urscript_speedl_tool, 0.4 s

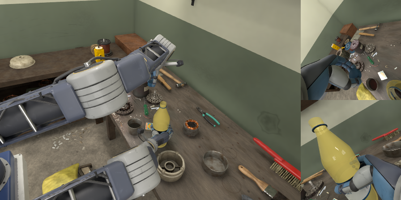R 87 661 650, -3 18 98, 100 -4 4, 68, tips 14 -1 105, 17 79 105, 3 79 105, -11 80 102. L 32 448 710, 1 100 -4, 32 -4 -95, 26, tips 13 -18 104, 20 -56 105, 5 -57 105, -8 -36 47. Camera 768, 3 61 79, 100 -6 0

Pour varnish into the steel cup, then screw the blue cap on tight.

speedl(in_tool([-0.004, 0.000, 0.002, 0.00, 0.00, 0.00]), a=5) # right
rq_move(87) # right
set_thumb([0.000, 0.000, 0.000]) # right
set_index([0.000, 0.000, 0.000]) # right
set_middle([0.000, 0.000, 0.000]) # right
set_ring([-0.002, -0.004, 0.001]) # right
speedl(in_tool([0.052, 0.116, 0.036, 0.07, 0.01, -0.49]), a=5) # left
rq_move(220) # left
set_thumb([0.000, 0.000, 0.000]) # left
set_index([0.000, 0.000, 0.000]) # left
set_middle([0.000, 0.000, 0.000]) # left
set_ring([0.000, 0.000, 0.000]) # left
